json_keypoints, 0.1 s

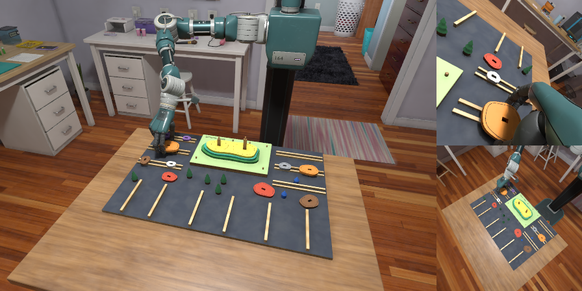R 502 -400 37, 0 0 -100, 98 -19 0, 57, tips 15 11 124, 24 83 126, 6 83 125, -10 41 56, -22 41 51. Camera 1282 -30 667, -78 -17 -60, -21 98 0
{"arm": {"points": [502.2, -399.2, 157.3, 464.4, -392.4, 37.3, 540.0, -407.0, 37.3], "thumb": [15.0, 11.1, 124.4], "index": [23.6, 83.0, 125.6], "middle": [6.3, 83.1, 125.4], "ring": [-9.7, 41.4, 56.4], "little": [-21.8, 41.3, 51.3]}}

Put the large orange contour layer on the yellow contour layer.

{"arm": {"points": [501.9, -399.4, 167.5, 471.2, -394.1, 47.5, 532.6, -405.8, 47.6], "thumb": [15.2, 24.3, 123.3], "index": [22.8, 75.9, 125.2], "middle": [6.4, 75.7, 124.4], "ring": [-10.7, 43.4, 55.4], "little": [-21.5, 41.4, 51.0]}}
